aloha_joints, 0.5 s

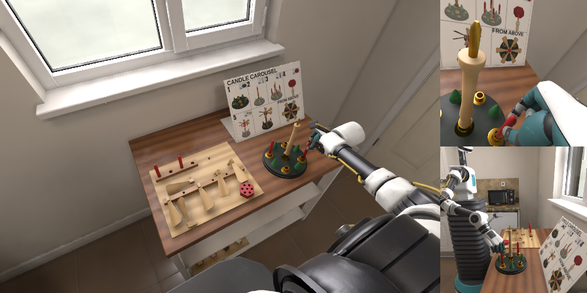R joints -7 56 75 44 -37 46, 402 -640 898, 18 17 -97, 70 -71 0, 2, tips 16 34 124, 16 58 126, 6 45 63, -10 43 56, -22 41 51. Torso joints 461. Base. Head -28 49. Camera 59 -43 1560, 58 -31 -75, -47 -88 0
[-0.121, 0.978, 1.303, 0.762, -0.642, 0.798, 0.02, 0.016, 0.034, 0.124, 0.016, 0.058, 0.126, 0.006, 0.045, 0.063, -0.010, 0.043, 0.056, -0.022, 0.041, 0.051, 0.461, 0.000, 0.000, 0.000, -0.487, 0.850]

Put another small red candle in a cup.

[-0.104, 0.957, 1.282, 0.754, -0.632, 0.779, 0.00, 0.018, 0.046, 0.121, 0.018, 0.046, 0.122, 0.006, 0.045, 0.063, -0.011, 0.043, 0.056, -0.021, 0.040, 0.052, 0.461, 0.000, 0.000, 0.000, -0.486, 0.850]
